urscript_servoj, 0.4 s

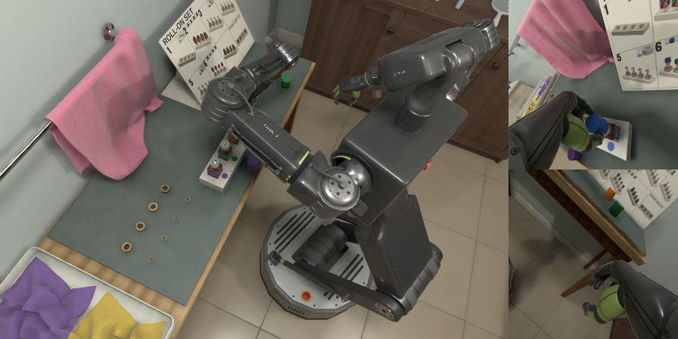R joints 31 91 -80 113 -122 8 -170, 317 -382 716, 0 0 -100, 87 49 0, 33, tips 15 23 124, 23 71 125, 6 71 125, -10 41 66, -21 39 60. L joints 102 9 -106 96 79 -105 144, 467 50 927, 0 0 -100, -50 -86 0, 18, tips 15 -25 124, 16 -70 125, 6 -45 63, -10 -42 56, -22 -41 51. Torso joints 378. Base. Camera -45 611 1836, 31 -39 -87, -71 -70 6
servoj([0.5411, 1.5830, -1.4019, 1.9655, -2.1247, 0.1444, -2.9670]) # right
rq_move(168) # right
set_thumb([0.015, 0.023, 0.124]) # right
set_index([0.023, 0.071, 0.125]) # right
set_middle([0.006, 0.071, 0.125]) # right
set_ring([-0.010, 0.041, 0.066]) # right
set_little([-0.021, 0.039, 0.060]) # right
servoj([1.7730, 0.1577, -1.8462, 1.6770, 1.3706, -1.8386, 2.5091]) # left
rq_move(208) # left
set_thumb([0.015, -0.025, 0.124]) # left
set_index([0.016, -0.070, 0.125]) # left
set_middle([0.006, -0.045, 0.063]) # left
set_ring([-0.010, -0.042, 0.056]) # left
set_little([-0.022, -0.041, 0.051]) # left
set_torso([0.378])
set_base([0.000, 0.000, 0.0000])

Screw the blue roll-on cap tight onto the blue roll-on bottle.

set_index([0.024, 0.070, 0.125]) # right
set_middle([0.006, 0.071, 0.126]) # right
set_ring([-0.010, 0.041, 0.065]) # right
set_little([-0.021, 0.039, 0.059]) # right
servoj([1.7605, 0.1578, -1.8529, 1.6802, 1.3593, -1.8329, 2.5161]) # left
rq_move(249) # left
set_thumb([0.016, -0.038, 0.121]) # left
set_index([0.017, -0.056, 0.122]) # left
set_little([-0.021, -0.041, 0.051]) # left
set_base([0.000, 0.000, -0.0004])
